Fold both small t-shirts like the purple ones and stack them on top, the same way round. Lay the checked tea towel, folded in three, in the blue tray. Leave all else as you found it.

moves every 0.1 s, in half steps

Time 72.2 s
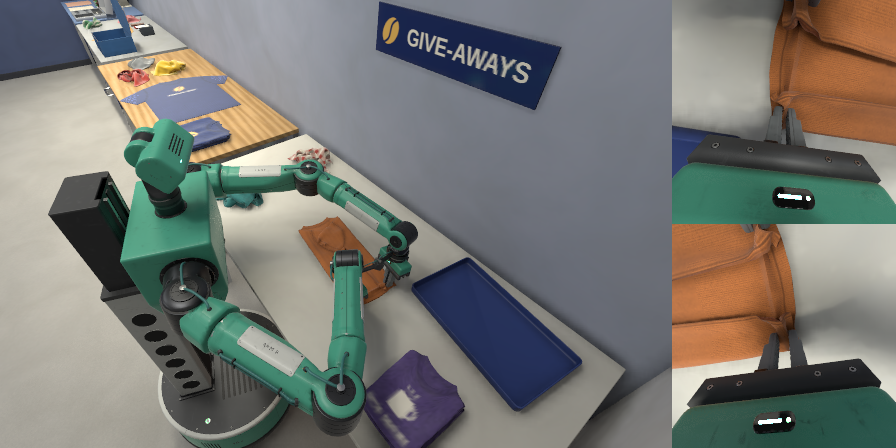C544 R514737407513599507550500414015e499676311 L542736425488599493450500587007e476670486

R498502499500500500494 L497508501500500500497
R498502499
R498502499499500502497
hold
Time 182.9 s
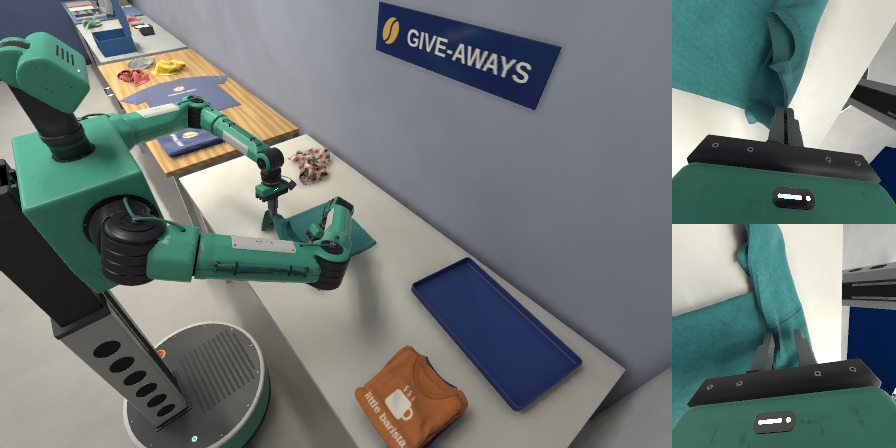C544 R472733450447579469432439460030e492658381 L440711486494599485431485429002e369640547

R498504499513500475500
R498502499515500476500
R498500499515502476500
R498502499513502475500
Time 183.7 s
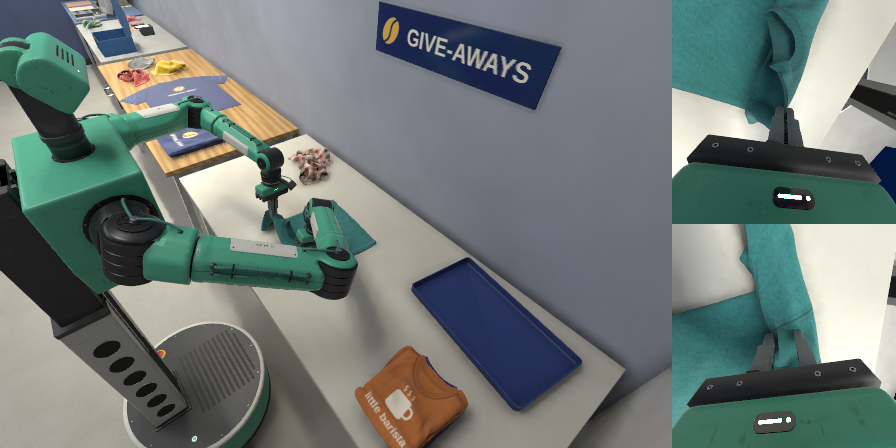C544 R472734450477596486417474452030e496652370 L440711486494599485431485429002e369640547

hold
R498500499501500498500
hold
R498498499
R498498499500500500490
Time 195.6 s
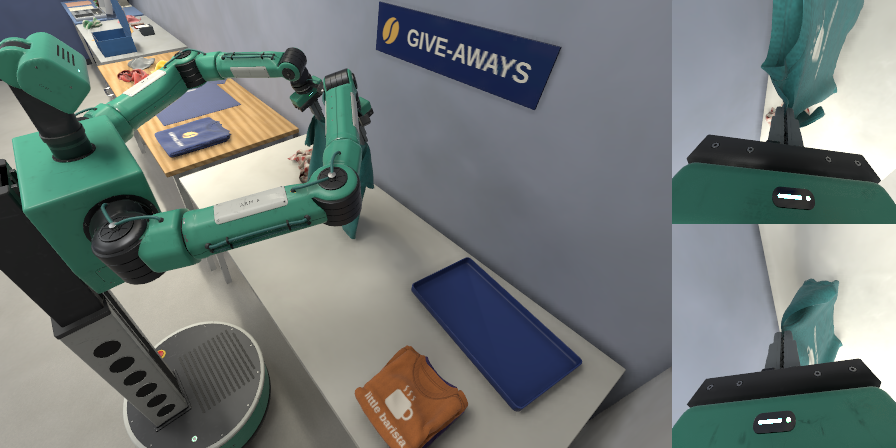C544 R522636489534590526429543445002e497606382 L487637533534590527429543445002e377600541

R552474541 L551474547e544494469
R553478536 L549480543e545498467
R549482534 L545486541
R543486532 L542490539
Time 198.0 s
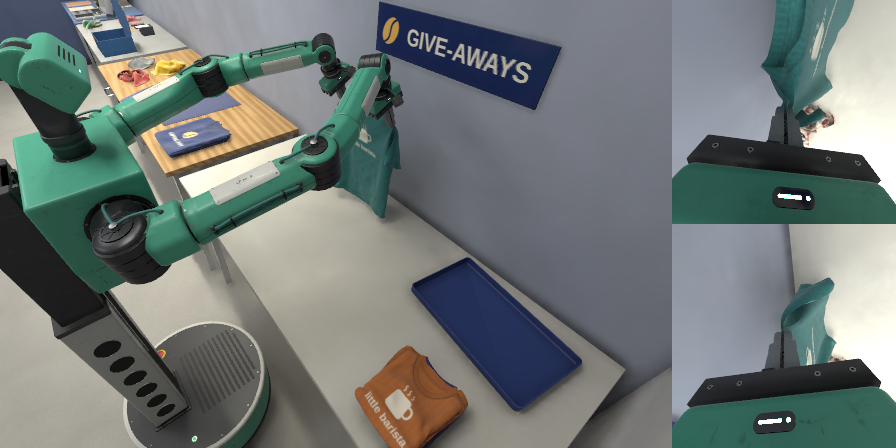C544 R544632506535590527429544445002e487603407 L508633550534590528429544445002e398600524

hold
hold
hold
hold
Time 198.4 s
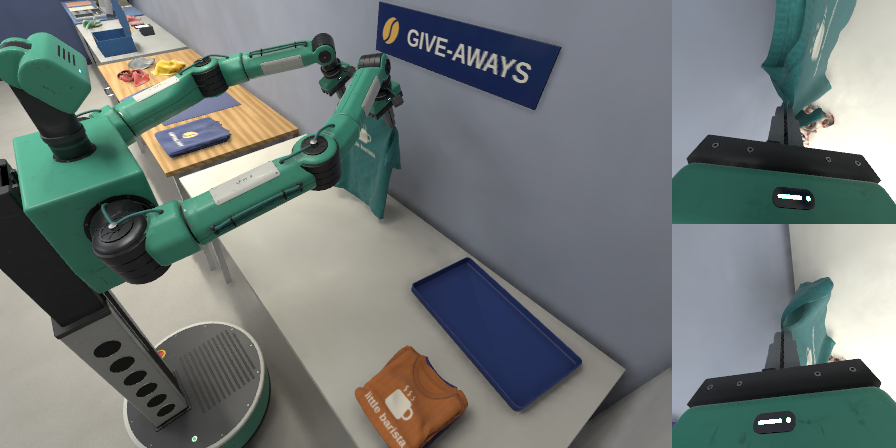C544 R544632506535590527429544445002e487603407 L508633550534590528429544445002e398600524

hold
hold
hold
hold
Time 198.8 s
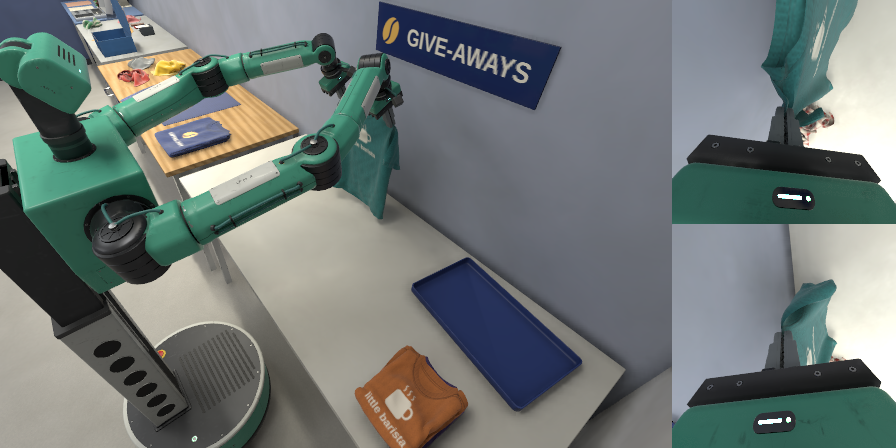C544 R544632506535590527429544445002e487603407 L508633550534590528429544445002e398600524

hold
hold
hold
hold
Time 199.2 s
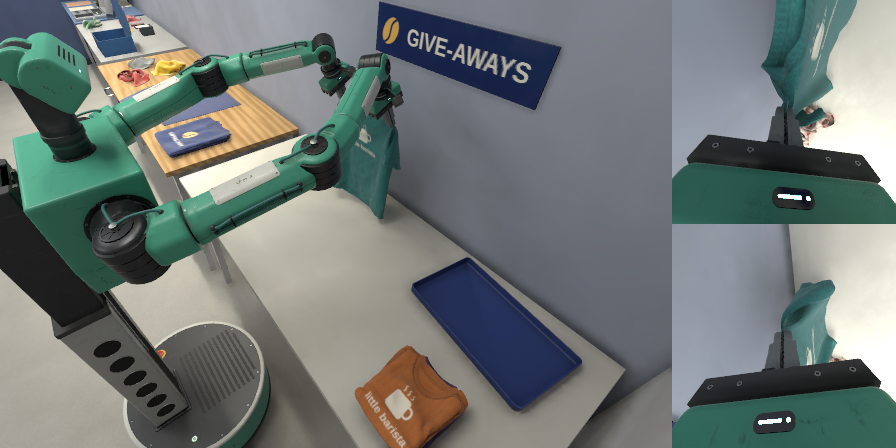C544 R544632506535590527429544445002e487603407 L508633550534590528429544445002e398600524

hold
hold
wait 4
R488502492494496501500 L488504492501502503500
R479510484492492502500 L478512486498506506500
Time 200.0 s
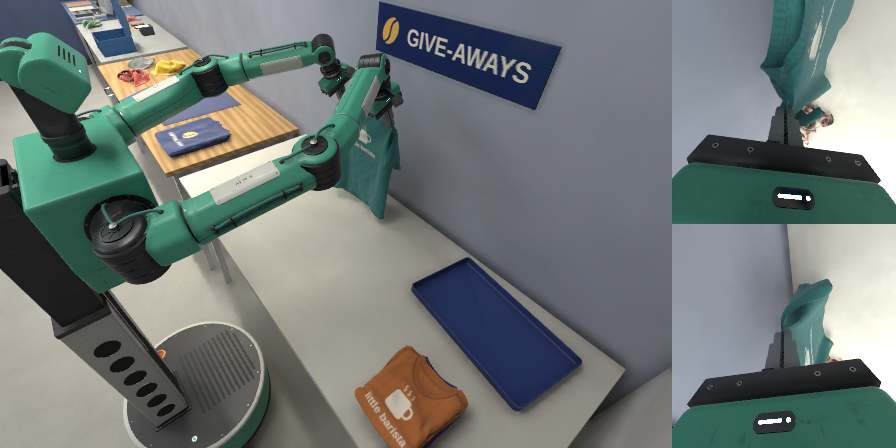C544 R543633505534591525430542442002e487603407 L507633549533590528428543446002e397600524

R466522478491488504500 L466522476498512511500
R457534470488484507500 L458532466498516515500e480510520
R453542465487482506500 L454542461498518515500
R453548463487482506500 L453548463497518512500
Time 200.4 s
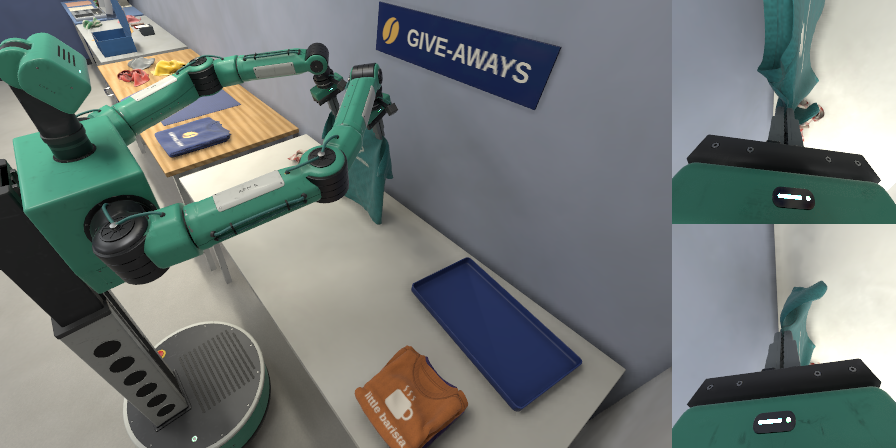C544 R534641499528594521436534431002e491606400 L498641542527593523418535454002e391602531

R449552460487482506500 L453552463497518512500
R448554459488482504500 L453554463499518513500
R450554459490482505500 L451554462499518513500
R454552461491482504500 L453552463498518511500e480522520
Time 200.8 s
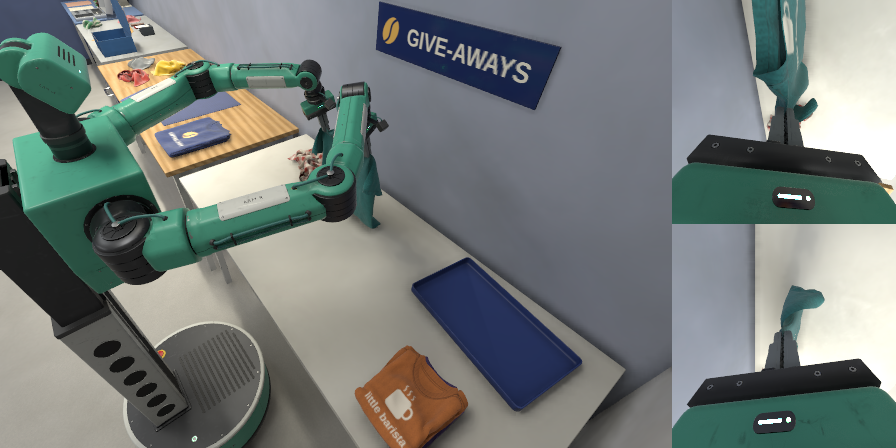C544 R524652491522596517445526421002e496611391 L489653535522596519410527465002e385607537

R450552463491484504500 L454556461496518510500e478522519
R447554464492484505500 L452558460499516509500
R453554465493484503500 L453558463499516509500
R458554466493484503500 L454552464499516509500
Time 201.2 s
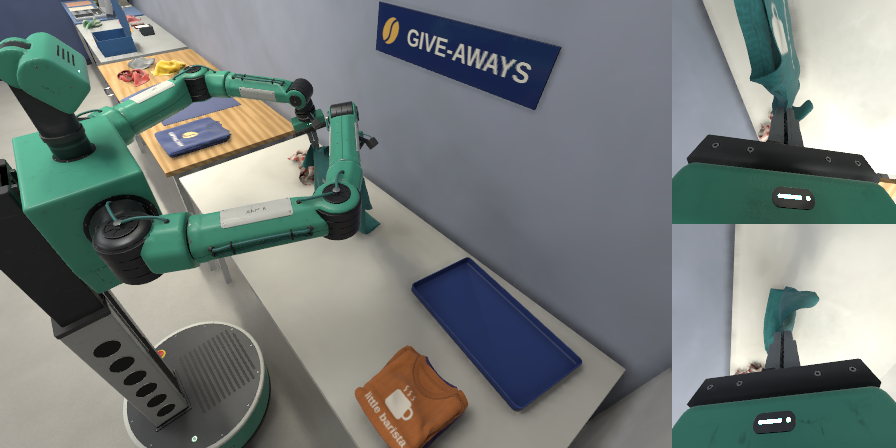C544 R514665483519597514455521413002e498617383 L479666527518597515405521477002e379612542

R459550467493486503500 L457546468498514506500
R461546468494488501500 L459540471500512504500
R461540472497490501500 L462536471501508503500
R464536475498494499500 L464534470502506501500
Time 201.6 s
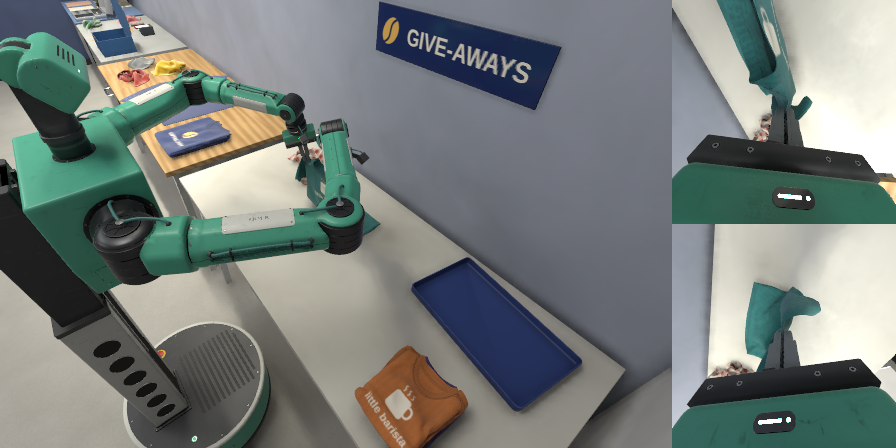C544 R505675477517598512462518409002e500622377 L471675520516598514403519484002e375616545

R471526479498496499500 L472526477502506501500e492506505
R482516484500496500500 L478516486
R492506490 L488506492
L495500497
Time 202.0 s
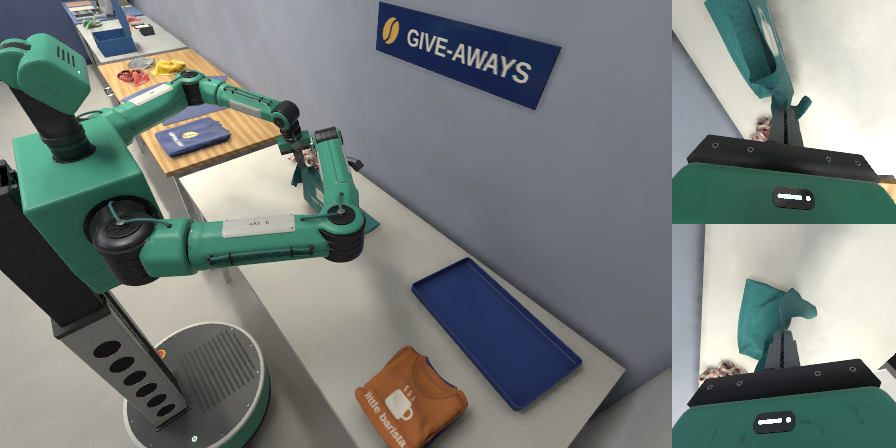C544 R502678474517598513464518408002e500624374 L467679518516598514403518486002e373617547

hold
L497498501500502500500
hold
R497498498
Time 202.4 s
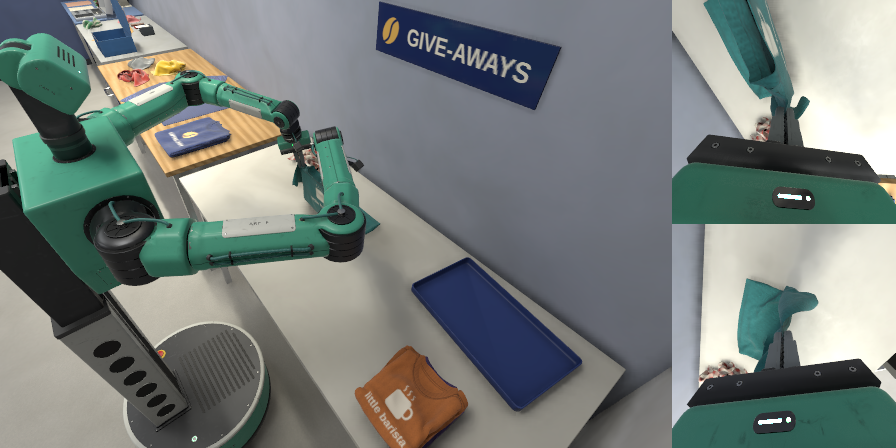C544 R502678474517598513464518408002e500624374 L467679518516598514403518487002e373617547

hold
hold
hold
hold
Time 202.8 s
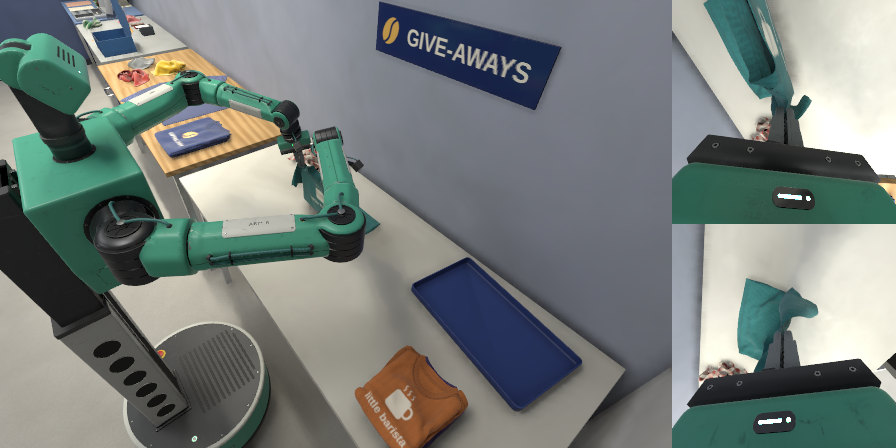C544 R502678474517598513464518408002e500624374 L467679518516598514402518487002e373617547

hold
hold
hold
hold
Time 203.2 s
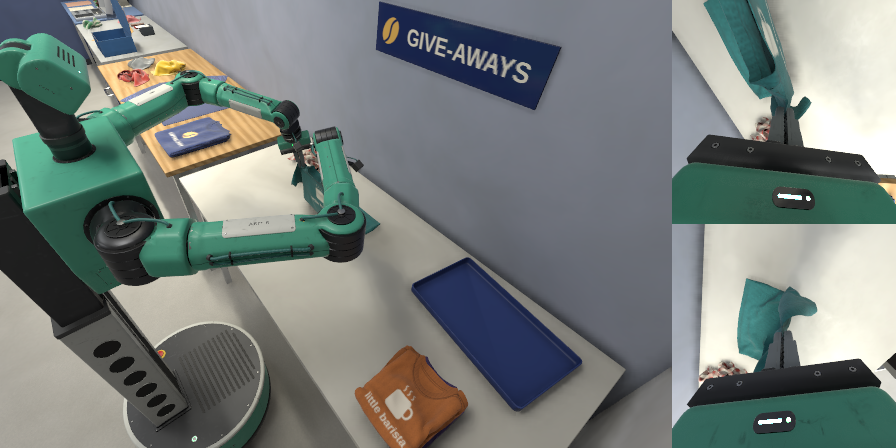C544 R502678474517598513464518408002e500624374 L467679518516598514403518487002e373617547

hold
hold
hold
hold
hold
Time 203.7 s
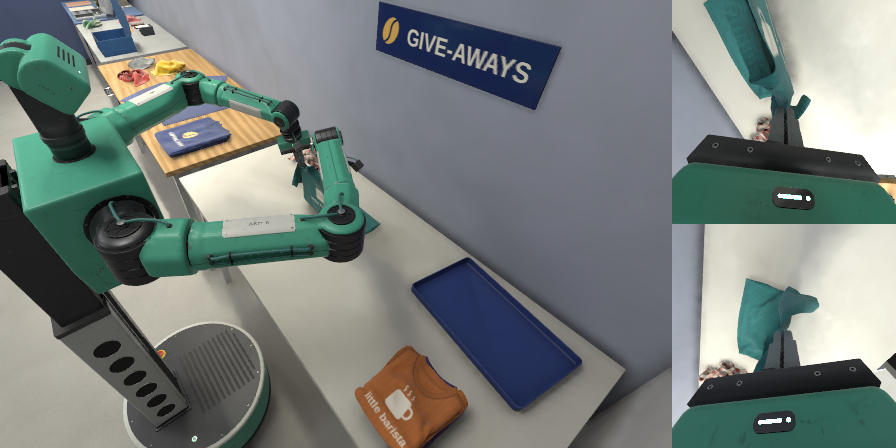C544 R502678474517598513464518408002e500624374 L467679518516598514403518487002e373617547

hold
hold
hold
hold
hold
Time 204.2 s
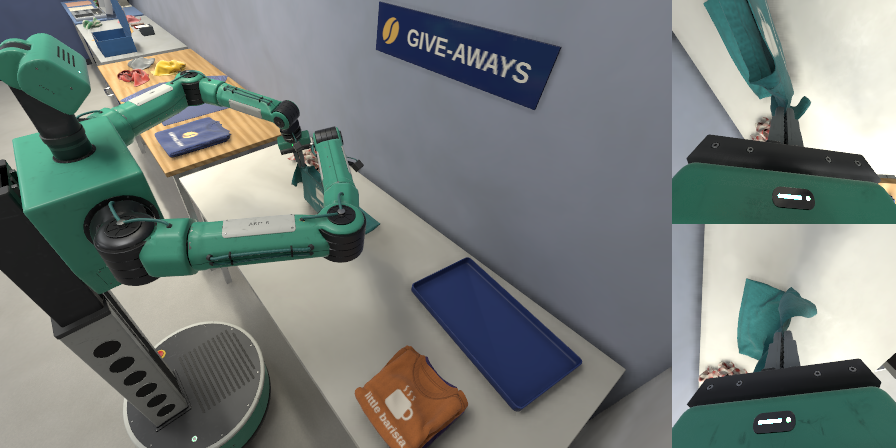C544 R502678474517598513464518408002e500624374 L467679518516598514402518487002e373617547

hold
hold
hold
hold
hold
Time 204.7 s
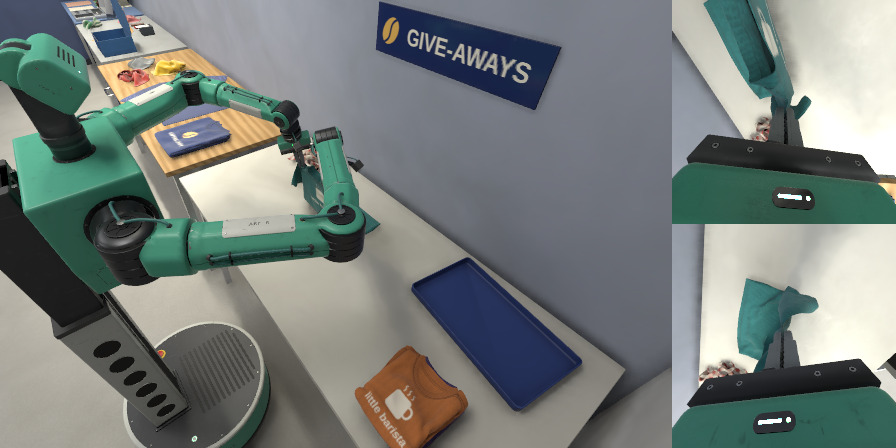C544 R502678474517598513464518408002e500624374 L467679518516598514402518487002e373617547

R490506494 L491506492
R479514484501500498500 L479516484501500498500
R470524473503500495500 L467524474503500495500
R464530467504500493500 L459530467504500493500
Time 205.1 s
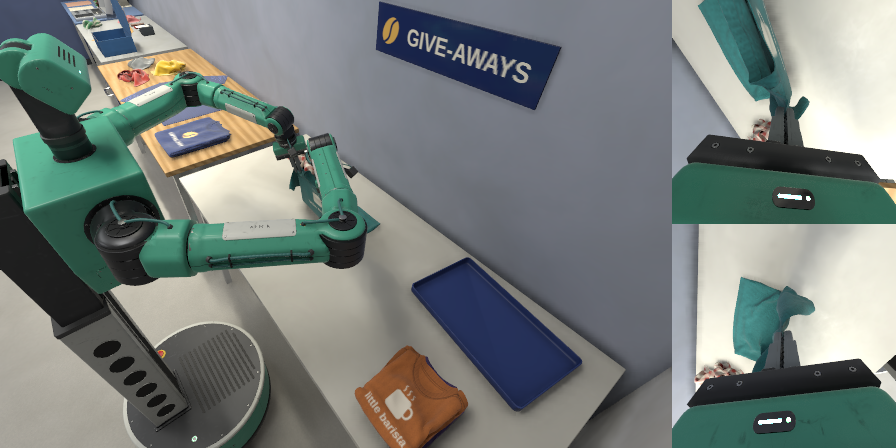C544 R498682470519597514465520409002e500626371 L462683514519597516403521487002e371619548

R460534465504500493500 L457532463505500496500
R460534465503500495500e501514477 L459532467505500496500
R459536467503500495500e501514477 L460534470505500496500
R460534470506500494500e499514483 L460534470503500495500
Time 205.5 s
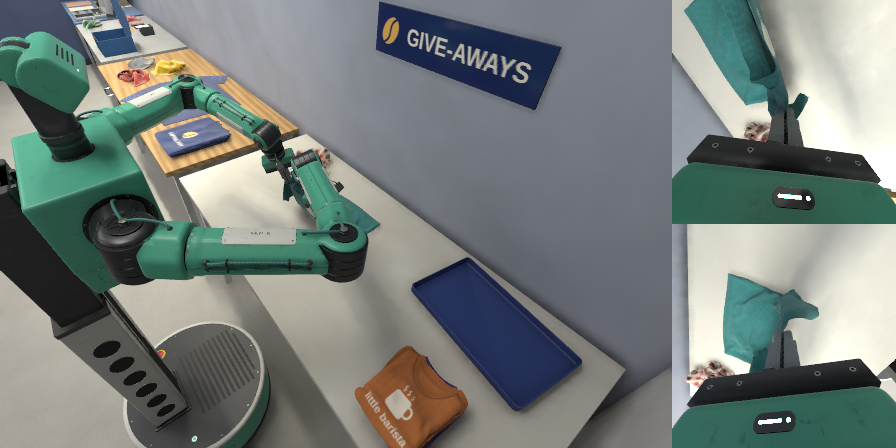C544 R489690463523596517466525409002e501629365 L454690507522596519404525488002e367622550

R457536470506500494500e500522478 L458534469504500493500
R458534469506502494500 L458532469505498492500
R458534466506504494500 L459532467505498492500
R457532468507504493500 L459534467505498492500
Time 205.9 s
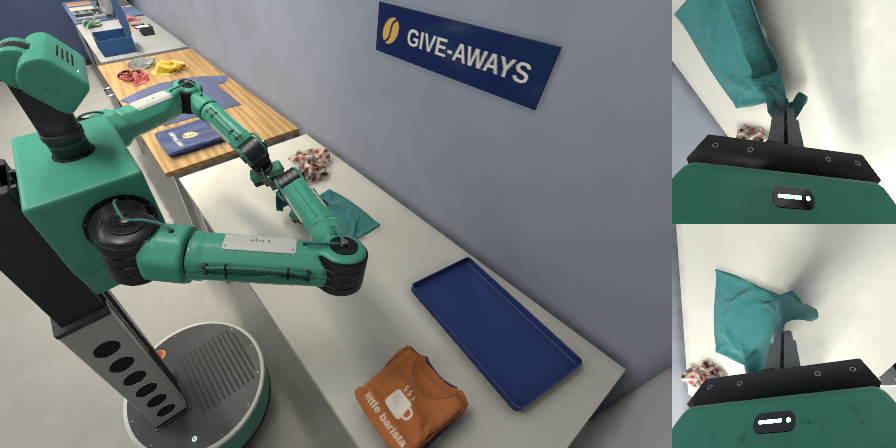C544 R481698457528594521465531411002e500634360 L445698500528593523406531488002e365627551

R458532469507504493500 L459532467505496492500
R459534471507504493500 L459534467505494492500
R459534471509506494500 L463536469505494489500
R462534471510508495500 L463538469505494489500
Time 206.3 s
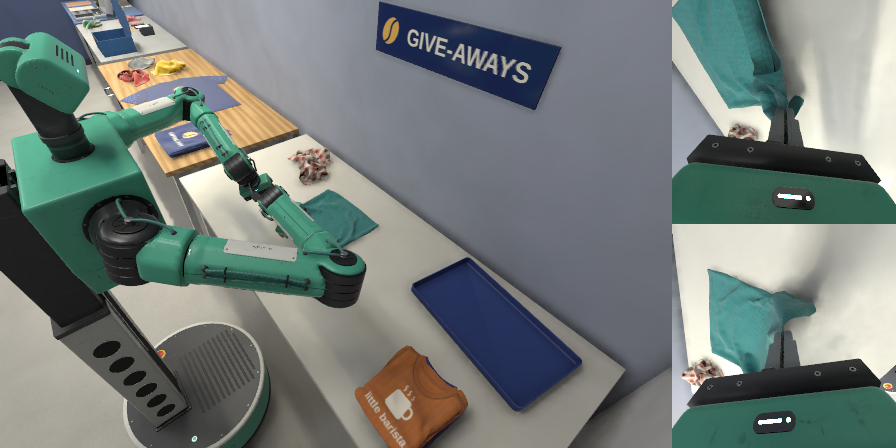C544 R472706450534591526463538415002e499640357 L437706494533590527409538485002e364633550

R463536469510510495500 L462540471503492488500e502534494
R463536469510510495500 L463536472503490488500
R463536472510510495500 L467536474502490489500
R467534474510510495500 L470538473502488489500
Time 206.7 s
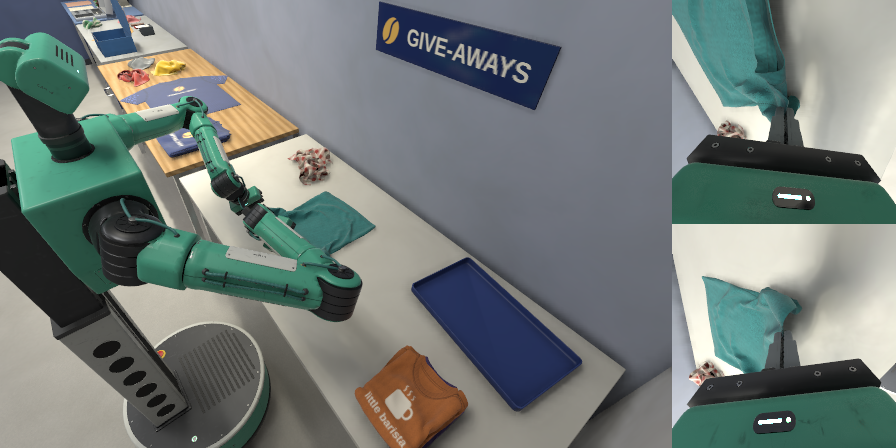C544 R464714444539587530459546421002e497648354 L430714488539587532414546479002e364642549

R468534475512512496500 L468538475501488487500
R472534477512512496500 L467538477501488487500
R473536476511512498500e487532494 L468536480499488487500
R474536478513512499500e498506511 L469534482499488487500
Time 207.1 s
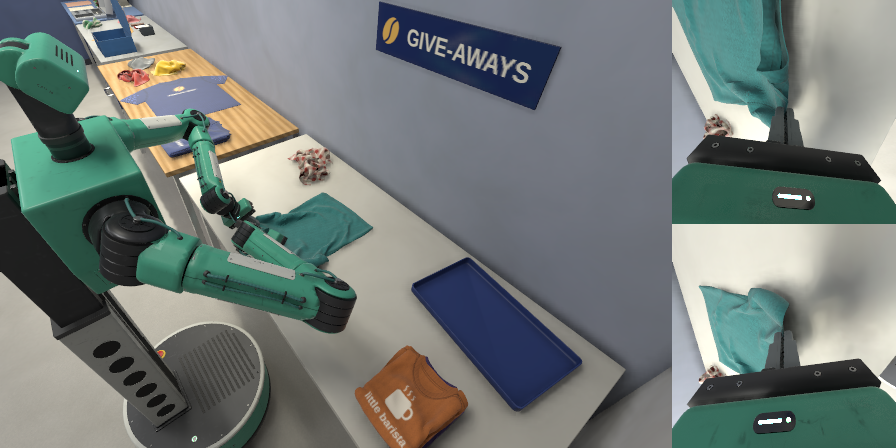C544 R458722439544583534453554430002e494657352 L423723483544583535421554471002e364652546

R473530483512510500500e519448560 L472530484499488490500
R477528483509510501500e529394618 L476530485498490492500
R486526481506512502500e520376643 L478530486495490492500
R489524481505512503500e499394639 L476528485494488494500
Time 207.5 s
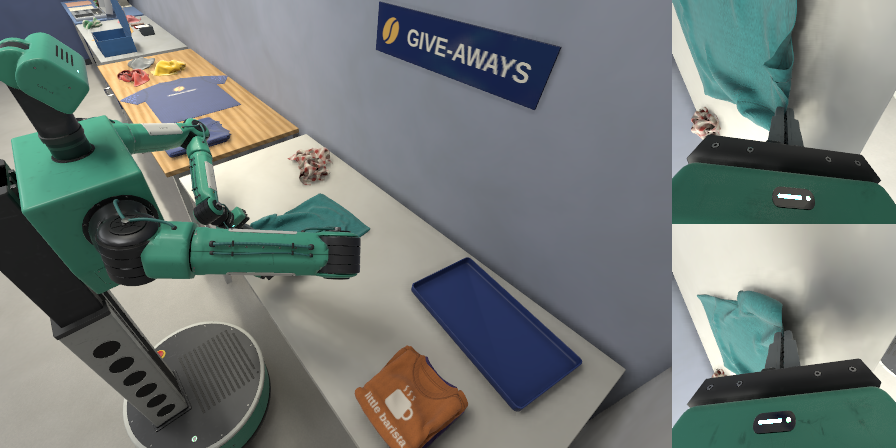C544 R454728436546581537447558438002e499640373 L418729480546581537427558464002e361661543

R489520481502510504500e486424615 L478522486496490495500
R491514485502508504500e483452582 L485516490498494496500
R494508491502506501500e489474550 L492508495497496498500
Re495488523
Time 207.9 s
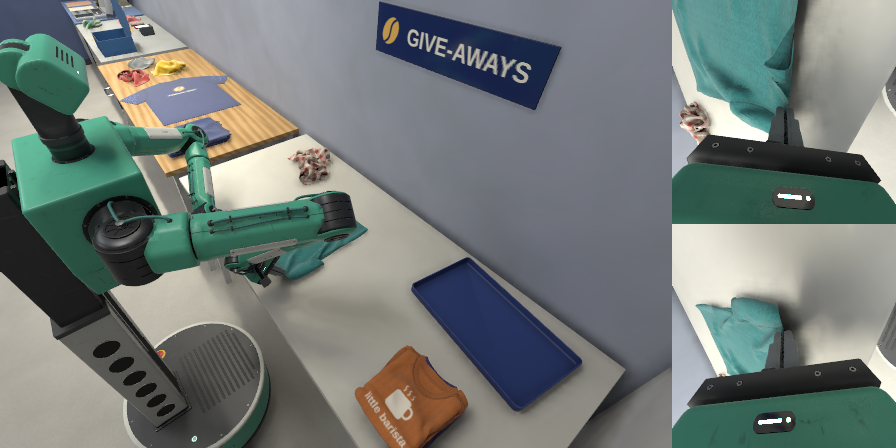C544 R453731433547581536443559442002e496629391 L416733478546581537430559459002e360666542

L498498499
hold
hold
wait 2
R499488502498502503500e505494484 L501486503499498502500
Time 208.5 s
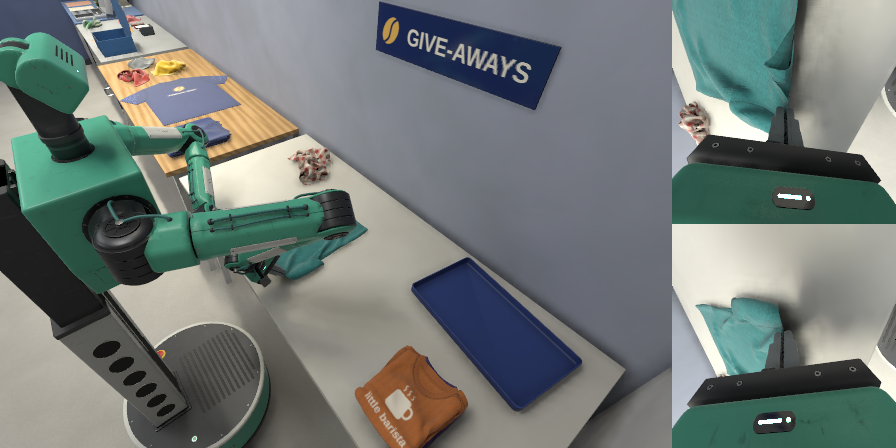C544 R453731433547581536443558442002e495628392 L416733478546581537430558459002e359665542

R498476503498504506500e510486473 L501474506496496502500
R500462507497504508500e512480463 L502462508492494505500
R500454512496506510500e517480451 L505454510491494506500
R502452515497506512500e513480449 L507452514491494506500
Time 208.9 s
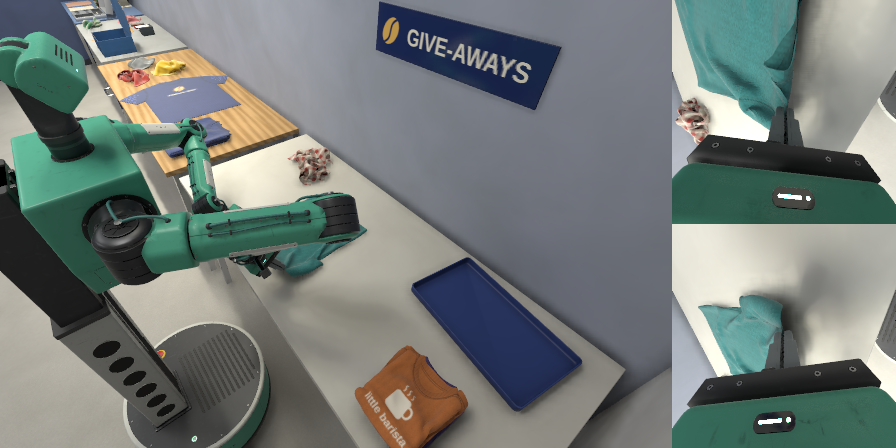C544 R453724435543584532438553443002e498625385 L417725480542584534430554454002e358661545

R505452518497506512500e511486450 L509452515490494505500
R510452518496506510500e510486454 L509450515491494506500
R513450518497504508500 L510450518492494505500
R516450520498504506500 L515450521495496504500
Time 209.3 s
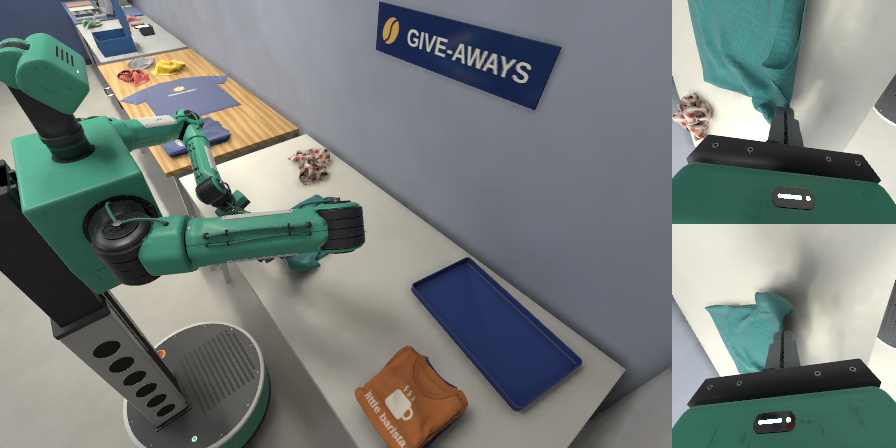C544 R455714439537588529432547444002e500620375 L419715484537588530430548447002e357653548

R515456521496504507500 L517456522495496504500
R518462521497502505500 L518460521495498504500
R518466521498500503500 L516466520495498504500
R516470520498500503500 L516468520
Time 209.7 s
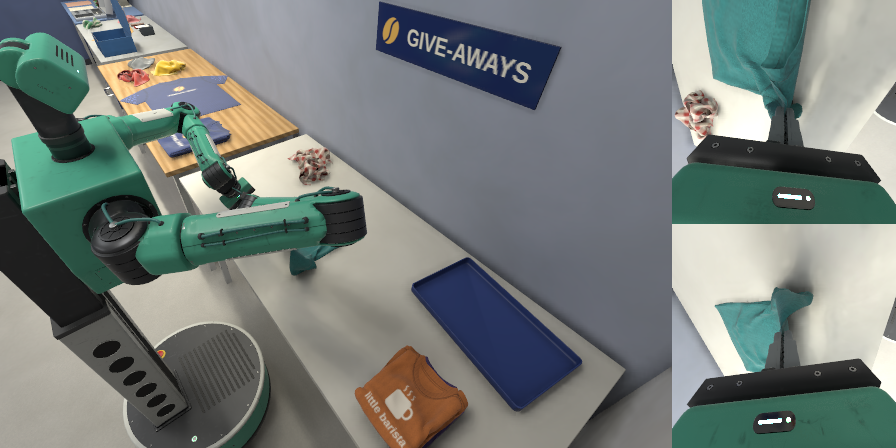C544 R459705444534590526429543444002e500612373 L423706488533590528429543444002e355647551

R516472520498500503500 L515470521498500503500e496466510
R514478516 L513478518e497474508
R511486509499500502500 L510484511499500502500
L505492503
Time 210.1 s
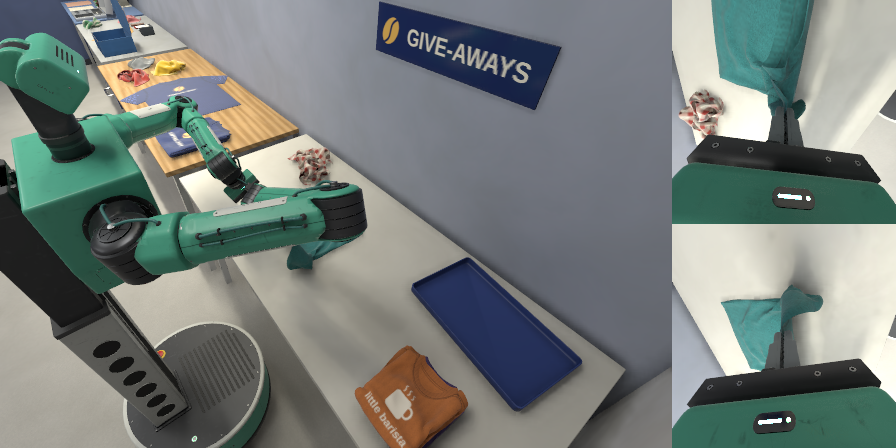C544 R462701448532591525428541443002e499608372 L426702492532591526428541444002e355642552

R500496500 L500496500
hold
hold
hold
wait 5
